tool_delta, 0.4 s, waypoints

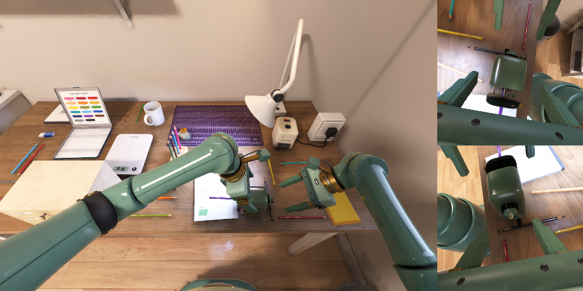R 212 524 232, -66 75 0, 3 2 100, 72. L 96 493 235, 47 88 -2, -4 0 -100, 100. Base. Head 0 50. Camera 625, 0 77 64, 100 0 0

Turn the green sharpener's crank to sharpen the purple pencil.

R470502529497507499494 L499500500500500500500 B500500500
